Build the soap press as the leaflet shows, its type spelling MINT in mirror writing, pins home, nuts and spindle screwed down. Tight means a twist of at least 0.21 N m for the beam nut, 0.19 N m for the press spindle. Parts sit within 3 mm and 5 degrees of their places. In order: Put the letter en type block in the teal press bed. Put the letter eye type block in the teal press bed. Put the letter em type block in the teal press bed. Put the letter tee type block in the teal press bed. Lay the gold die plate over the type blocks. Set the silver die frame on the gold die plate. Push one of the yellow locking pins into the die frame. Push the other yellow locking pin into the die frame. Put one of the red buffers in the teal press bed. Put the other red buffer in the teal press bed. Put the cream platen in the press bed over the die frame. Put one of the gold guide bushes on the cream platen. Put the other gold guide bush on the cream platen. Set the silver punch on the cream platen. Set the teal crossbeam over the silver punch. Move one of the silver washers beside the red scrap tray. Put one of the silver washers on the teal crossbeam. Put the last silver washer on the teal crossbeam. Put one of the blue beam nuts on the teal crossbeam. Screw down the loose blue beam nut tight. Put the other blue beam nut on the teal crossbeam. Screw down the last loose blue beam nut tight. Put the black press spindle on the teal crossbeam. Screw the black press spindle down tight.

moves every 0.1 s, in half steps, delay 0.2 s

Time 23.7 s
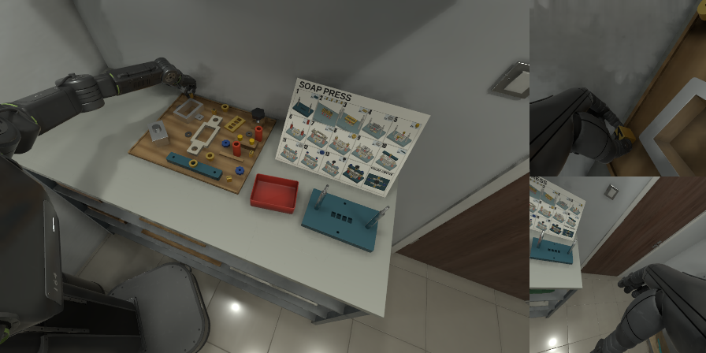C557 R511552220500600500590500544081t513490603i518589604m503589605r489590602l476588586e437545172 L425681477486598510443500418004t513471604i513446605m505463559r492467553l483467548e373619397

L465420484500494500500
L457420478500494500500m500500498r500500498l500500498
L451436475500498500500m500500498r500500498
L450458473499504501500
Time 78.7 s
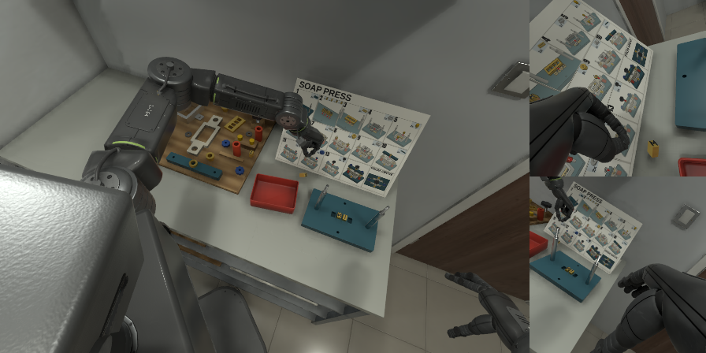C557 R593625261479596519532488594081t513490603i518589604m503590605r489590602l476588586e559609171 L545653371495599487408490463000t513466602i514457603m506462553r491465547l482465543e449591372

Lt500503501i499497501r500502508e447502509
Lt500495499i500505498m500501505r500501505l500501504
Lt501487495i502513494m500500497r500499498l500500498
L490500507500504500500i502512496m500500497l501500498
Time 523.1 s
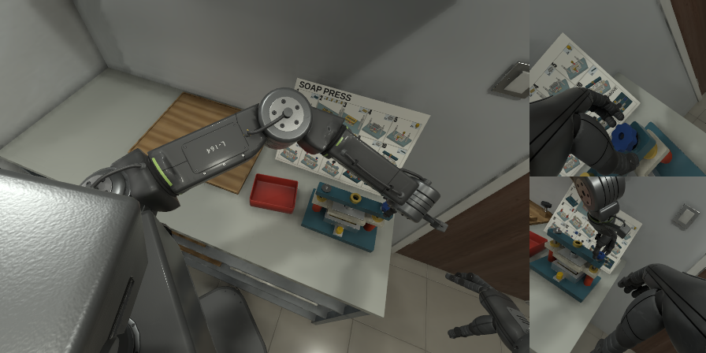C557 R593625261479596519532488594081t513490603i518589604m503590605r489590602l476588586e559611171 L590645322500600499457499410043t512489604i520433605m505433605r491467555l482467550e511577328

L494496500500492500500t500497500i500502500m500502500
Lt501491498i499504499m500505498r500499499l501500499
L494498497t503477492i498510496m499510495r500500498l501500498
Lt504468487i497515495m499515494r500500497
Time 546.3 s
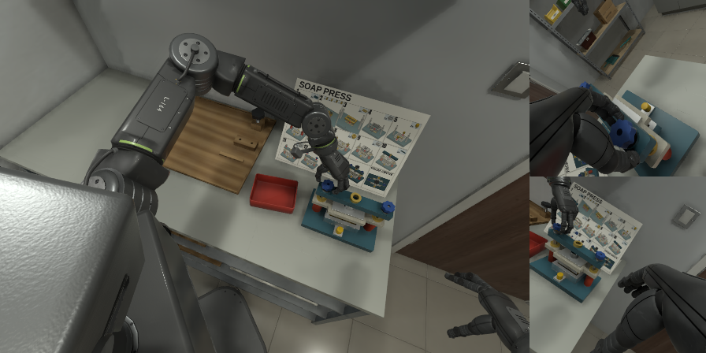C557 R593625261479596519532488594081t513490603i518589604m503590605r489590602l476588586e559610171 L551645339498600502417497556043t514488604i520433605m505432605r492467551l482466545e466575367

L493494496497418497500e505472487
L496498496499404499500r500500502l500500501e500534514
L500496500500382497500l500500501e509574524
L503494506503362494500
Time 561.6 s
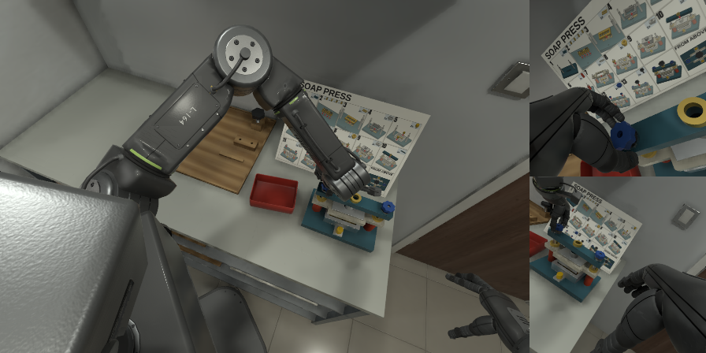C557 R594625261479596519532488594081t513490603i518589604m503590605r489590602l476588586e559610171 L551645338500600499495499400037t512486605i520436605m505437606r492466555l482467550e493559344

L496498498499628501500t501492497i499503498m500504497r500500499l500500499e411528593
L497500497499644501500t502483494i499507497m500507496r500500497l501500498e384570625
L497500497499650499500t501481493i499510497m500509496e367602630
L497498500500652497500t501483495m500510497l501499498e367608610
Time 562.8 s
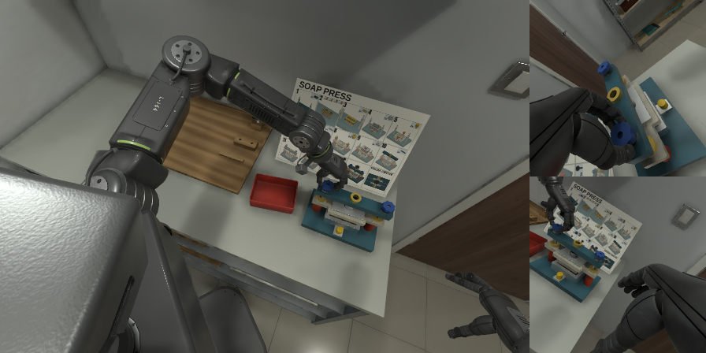C557 R593625261479596519532488594081t513490603i518589604m503590605r489590602l476588586e559610171 L550645339498600502406498533025t513479604i520441605m505441605r492467550l482467545e461579369

L499498496493644498500
Re501502504 L499498496493632498500e600520460
Re501502504 L497498494493618498500t499484496i498510498m500510497r500499499e603488452
L497498497494586500500t500492498i499504499m500504499e582466455
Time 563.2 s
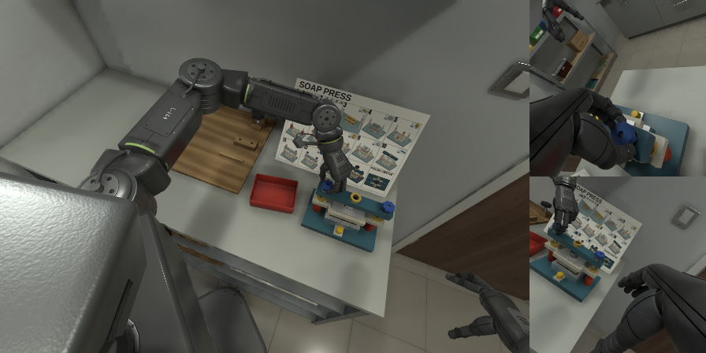C557 R593625261479596519532488594081t513490603i518589604m503590605r489590602l476588586e559610171 L551645339499600502454498589025t514479604i520441605m505441605r492466548l482466544e469589367

L497498497497546500500t501500500i500499500m500499500r500501500
L497498500500486500500t501500500i501498500m500498500r500501501
L497498500500428500500t500501500i500498500m500498500e448478524
L496498501500384500500t500501500i500497500m500497500
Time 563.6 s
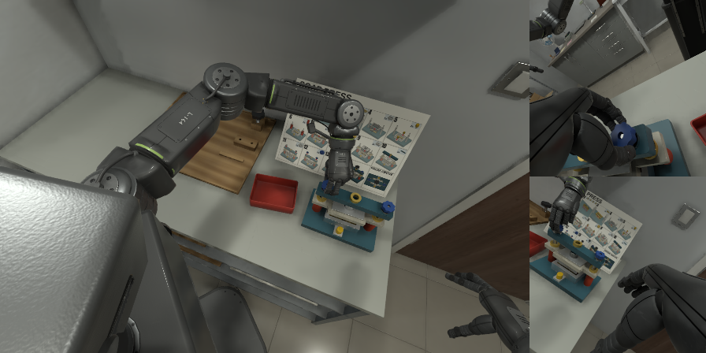C557 R593625261479596519532488594081t513490603i518589604m503590605r489590602l476588586e559610171 L551645339500600499503501600027t514481604i520441605m505441605r492465548l482466543e482587361

L497498500500360500500t500503500i500496500m500496500e407452533
L496496498499356499500t500507500i500494500m500493500r500500502l500500502
L497496497497358497500r500499504l500501503e440428507
L499494496497370494500t499504500m501497500r500500504l500501505
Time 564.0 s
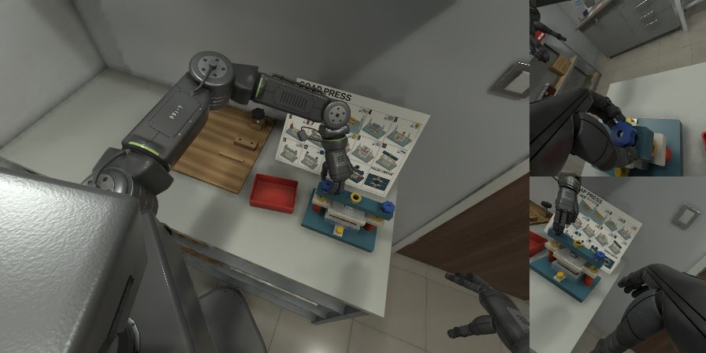C557 R593625261479596519532488594081t513490603i518589604m503590605r489590602l476588586e559611171 L551645339499600502458498591033t514483604i520437605m505437605r492466549l482466543e472582366

L499494493497386494500e504388463
L496492493496402496500r500500502l500500503e521400458
L494494494497412497500e513450476
L494496494497400497500r500500502e504516504
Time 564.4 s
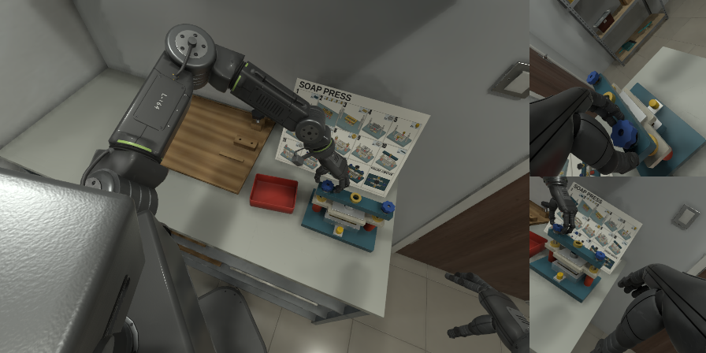C557 R593625261479596519532488594081t513490603i518589604m503590605r489590602l476588586e559611171 L551645339499600502408498540043t513489604i520433605m505432605r492466553l482467548e465568365

L500498497500380497500e509566521
L503494503503360494500
L506492506503350494500
L503492503503346494500e600500454
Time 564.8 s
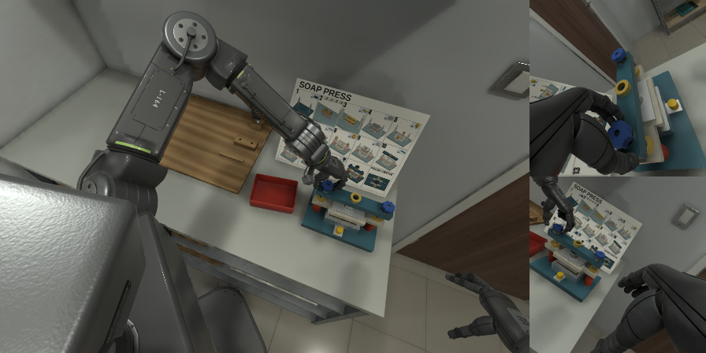C557 R593625261479596519532488594081t513490603i518589604m503590605r489590602l476588586e559611171 L550645338497600500401497489044t513489604i520433605m506432605r492466555l482467550e467566363

L500496497503348497500e621462421
L499498496504348499500e629432389
L497496497506350500500t500498500i500502500m500502500e625426367
L497494500506386500500t500493500i500507500m500508500e595440385
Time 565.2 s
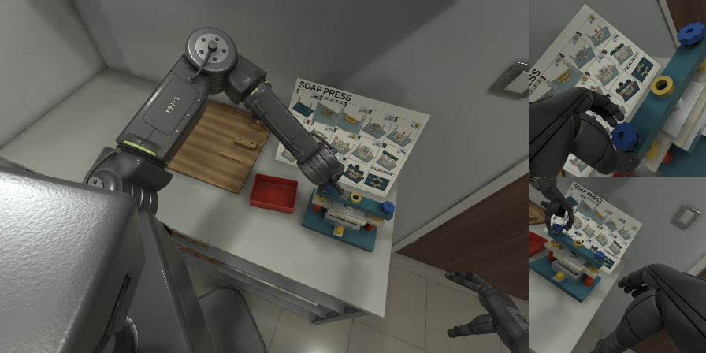C557 R593625261479596519532488594081t513490603i518589604m503590605r489590602l476588586e559610171 L551645339499600498439498421044t513489604i520433605m506432605r492466555l482467550e479568359

L497492500506434500500t500488500i500512500m500512500
Lt500488500i500512500m500512500e527476455
Lt500491500i499506500m500501500
Lt501495499i499503499m499504498
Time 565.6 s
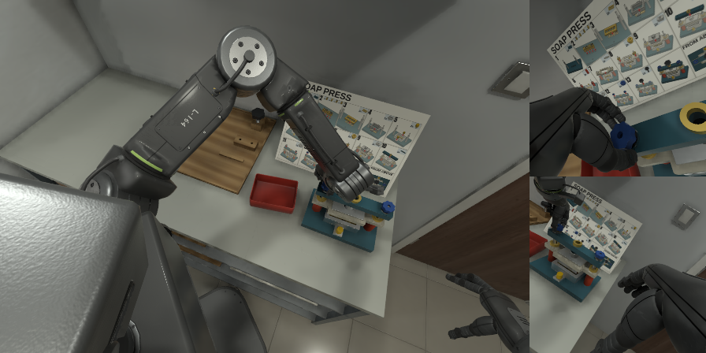C557 R594625261479596519532488594081t513490603i518589604m503590605r489590602l476588586e559610171 L551645338500600500500500400031t513483605i520439605m506439606r492466555l482467550e494558342

Lt501487496i498506498m499507496r500500498l501500498
Lt502480493i498510496m499511495
Lt501485496i498508498m500507498r500500497
L497496500500504500500t501487497i499507498l500500498
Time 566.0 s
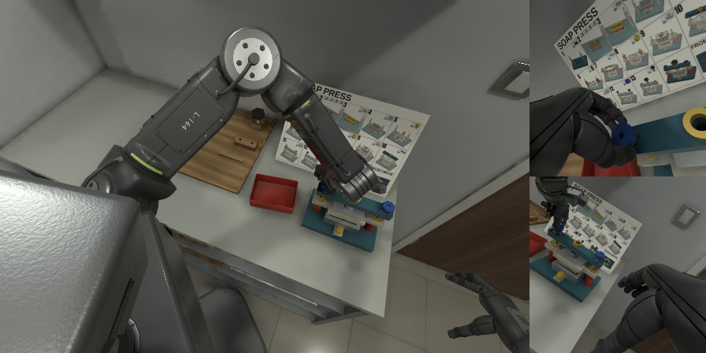C557 R593625261479596519532488594081t513490603i518589604m503590605r489590602l476588586e559611171 L551645339500600501503501400027t513481605i521442606m505441605r492466555l482467549e495557340

L497496500500538500500r500500498
L496496501500582500500r500500498l500500498
L494498500497618500500e420516584
L496498498497640500500t501485495m500507497r499500498l500499498e391554618
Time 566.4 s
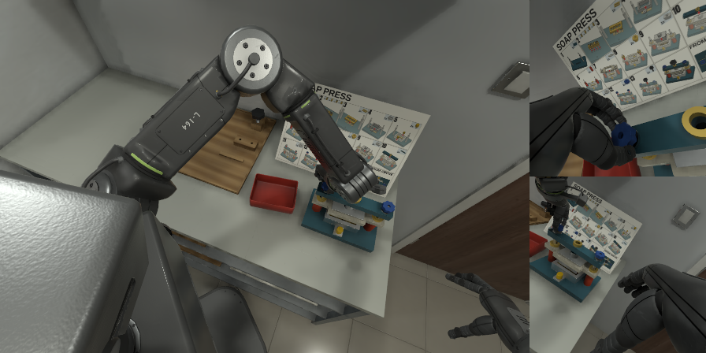C557 R593625261479596519532488594081t513490603i518589604m503590605r489590602l476588586e559611171 L551645338500600501499501400026t513480604i520442605m505442605r492466552l482467547e494556340

L496498498499648499500t501483495i499509498m500508497r499500498e370592633
L496498498500652497500t500482494i498510497m500510496r500500498l500499498e364616621
L496496501500652497500r500499498e373604593
L496496501500652497500l500499499
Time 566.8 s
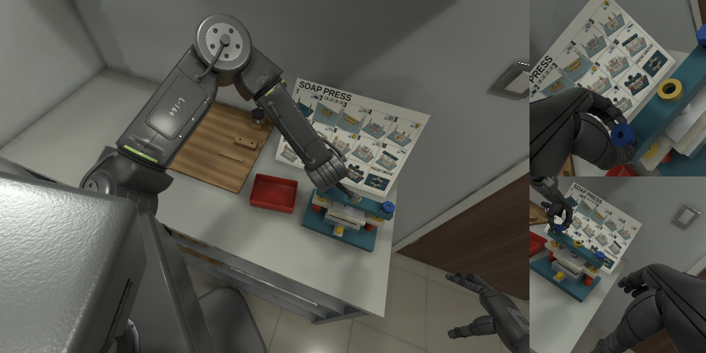C557 R593625261479596519532488594081t513490603i518589604m503590605r489590602l476588586e559611171 L551645338499600499437499422025t513479604i521442605m505441605r491466549l482466544e481561355

L496496501499644496500
L497494503497632494500e458536520
L500494503497624494500e478566518
L500496503497628494500
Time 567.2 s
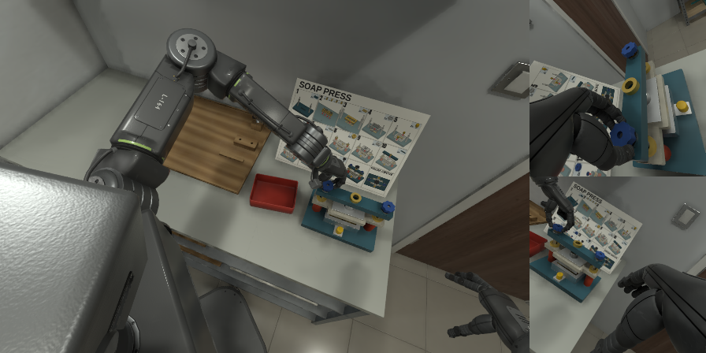C557 R593625261479596519532488594081t513490603i518589604m503590605r489590602l476588586e559610171 L550645338497600500400497492025t512479604i520441605m504441605r492465548l482465543e464574367

L500496503496636496500i499511497r500499499
L499496501494644497500
Re503500506 L499496499493648498500e586548474
L499496499492640497500
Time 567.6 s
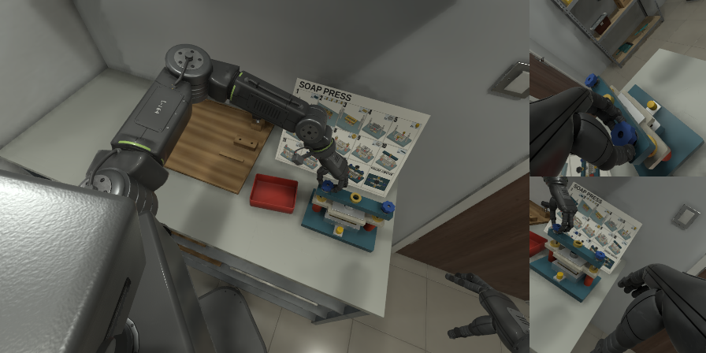C557 R593625261479596519532488594081t513490603i518589604m503590605r489590602l476588586e559610171 L551645339498600502418497557025t513479604i520441605m505441605r492465547l482465543e463583369

Re503500506 L497496497493630498500e606502454
L497496497494604500500t499491498i499507499m500506499e596474450
L497496497497564500500t500499500i500501500m500501500
L497496497499508499500t501500500i500499500m500499500
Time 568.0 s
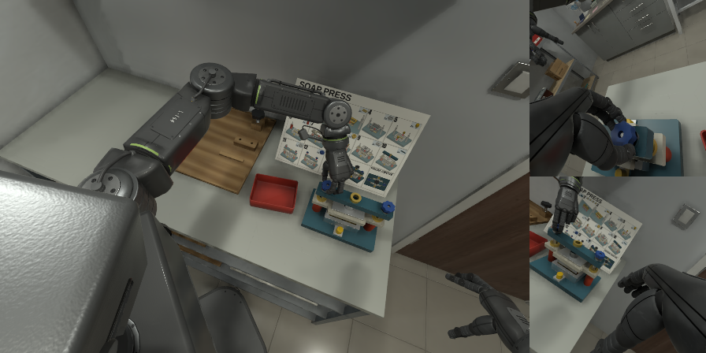C557 R593625261479596519532488594081t513490603i518589604m503590605r489590602l476588586e559610171 L551645339500600501479499598025t513479604i521441605m505441605r492464547l482465543e475590365

L496496498500444500500t501501500i500498500m500498500e461474517
L496498501500396500500t500501500i500497500m500497500
L494498500500366500500t500501500i500497500m500497500
L496498498499356499500t500507500i500493500m500493500r500501502l500500501e410448528
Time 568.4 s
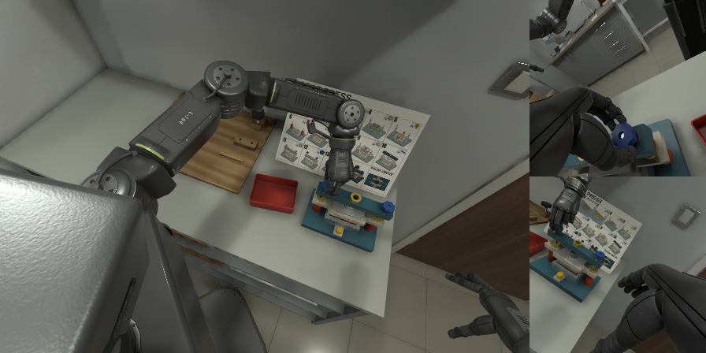C557 R594625261479596519532488594081t513490603i518589604m503590605r489590602l476588586e559611171 L551645339500600500496500600029t514481604i521440605m504440605r492464547l482465543e480585362

L497496497497358497500t499507500i499495500r500501505l500502504e430436514
L499494496499366496500m501496500r500501504l500501503
L499494493497382494500l501501504
L497494494497398494500r500500502l501501503e517392457
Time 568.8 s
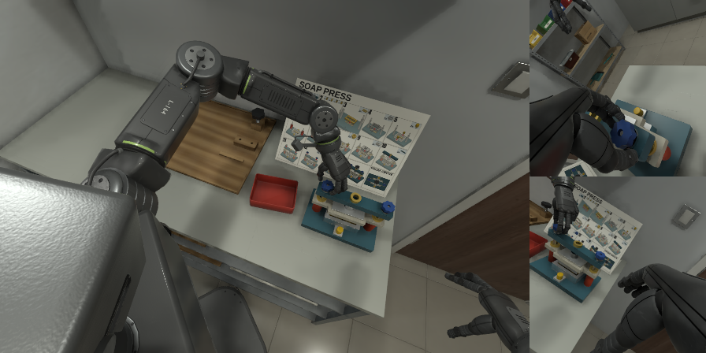C557 R593625261479596519532488594081t513490603i518589604m503590605r489590602l476588586e559611171 L550645339499600502430497572041t513487604i521433605m504433605r492465549l482465544e467578367

L494494494496412496500e515434469
L494496494497408497500r500500502e503498497
L497496494499390499500r500500502l500500501e502552520
L500496500502368496500l500500501e525574518
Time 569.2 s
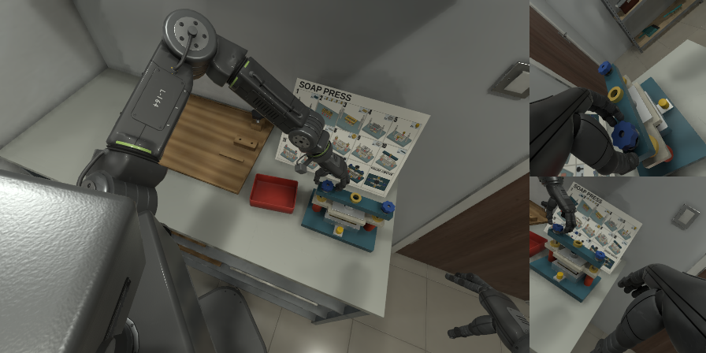C557 R593625261479596519532488594081t513490603i518589604m503590605r489590602l476588586e559611171 L551645339499600501402499520044t513489604i520433605m505432605r492466552l482467549e467562362

L504492504503354494500r500500502l500500501
L504492504504348493500e588518468
L501494499504348496500e613474433
L499496496504348499500e627440401
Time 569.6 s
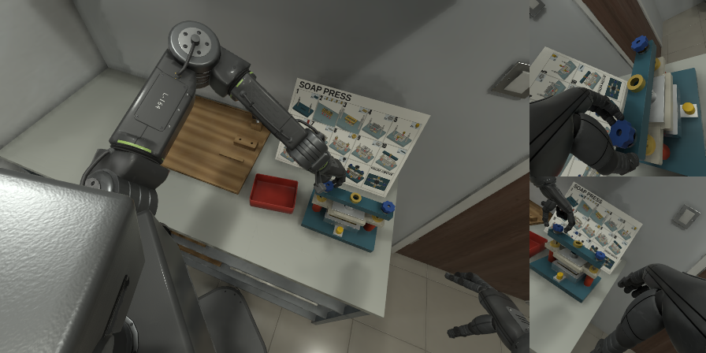C557 R593625261479596519532488594081t513490603i518589604m503590605r489590602l476588586e559611171 L550645339498600499409498459044t513489604i520433605m505432605r492466555l482467550e469570364

L497498497503348500500e629426374
L496496498506368500500t500495500i500505500m500505500e608430375
L497494500t500489500i500511500m500511500e572450404
L497494500504478499500t500488500i500512500m500512500e528464448
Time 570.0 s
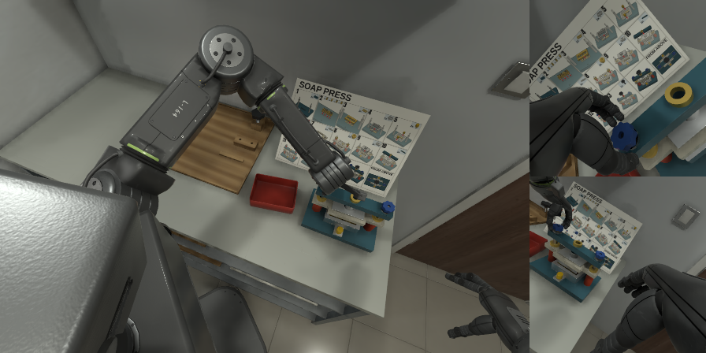C557 R593625261479596519532488594081t513490603i518589604m503590605r489590602l476588586e559611171 L551645339499600499467498406044t513489604i520433605m505432605r492466555l482467550e486564352

L499496501500550500500t500490500i500505500
L496498501500602500500t500499500m500502499e441496554
L496498498499634501500t501491497i499505498m500505497r500500498l500500499e404534600
L497500497500646500500t501482494i499508497m500508496l500500498e381576624
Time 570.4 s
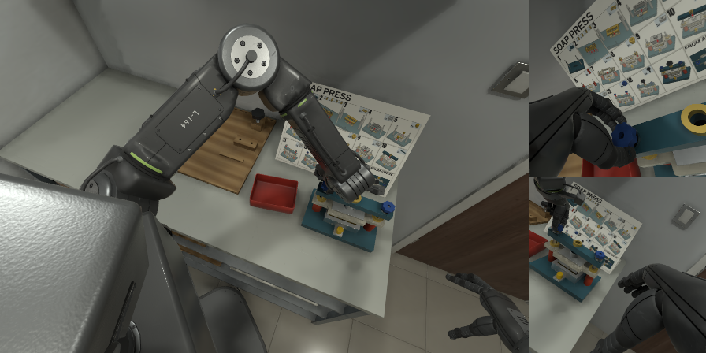C557 R594625261479596519532488594081t513490603i518589604m503590605r489590602l476588586e559611171 L551645339500600501493501400027t512481605i520441606m505441606r492466555l482467550e493556342

L496500498499650499500t501480494i499510497m500510496r500500497l501500498e365606626
L497498500500652497500t501482495l501500498e367604604
L494498500500652497500r500500498l501500498e388590574
L494498500500648497500i498510498r500500498l500500498
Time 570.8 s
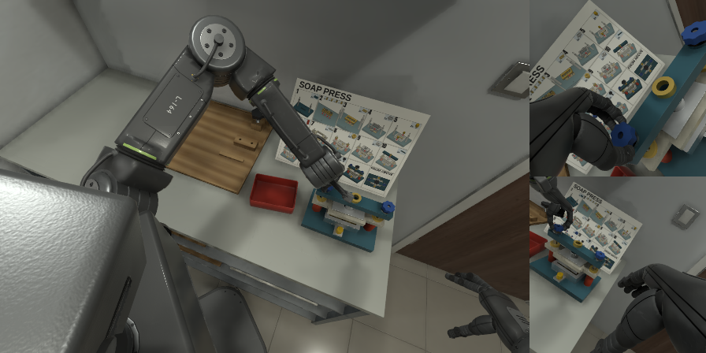C557 R593625261479596519532488594081t513490603i518589604m503590605r489590602l476588586e559611171 L551645338499600499428499430026t512479604i520442605m505441605r492466553l482467548e478564358

L497498500499640496500t502483495r500500498l500500498e446544527
L499496499497632494500e470564520
L499498501497630494500m500512496r500500498l500500498
L499498501496636496500
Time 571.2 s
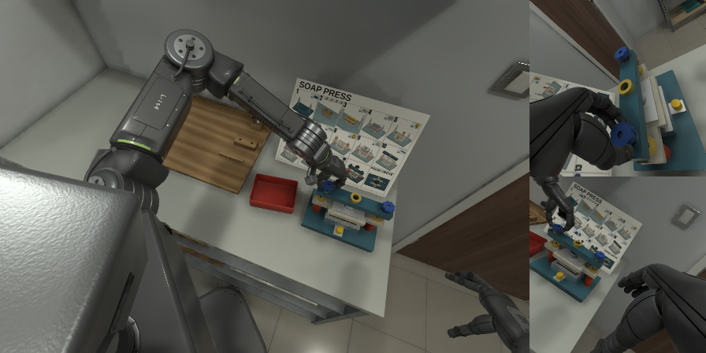C557 R593625261479596519532488594081t513490603i518589604m503590605r489590602l476588586e559610171 L550645338497600501400497503025t512478604i520441605m505440605r492466551l482467546e463574367

L499498501496644496500
L499498499493648496500r500499498l500499499
Re503500506 L499498499492640497500e593540467
L497498497493626498500e599516459
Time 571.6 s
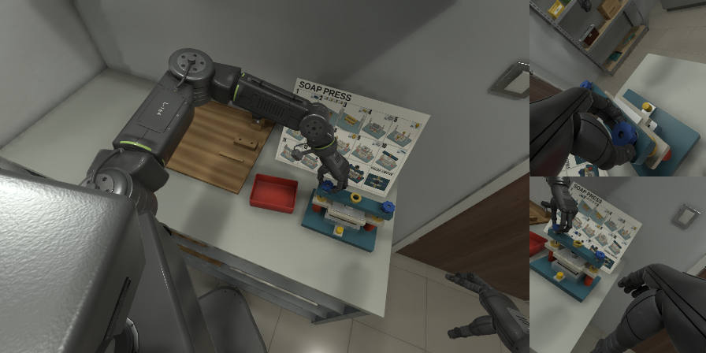C557 R593625261479596519532488594081t513490603i518589604m503590605r489590602l476588586e559610171 L551645339498600503426497567026t513479604i520441605m505441605r492466549l482467544e464585369

L497498497494612500500t501486496i499509497m500509497e602484450
L497496497497580500500t500494499i499504499m500504499e580466457
L499496499499540499500t501500500i500499500m500499500
L497496500500478500500t500501500i500498500
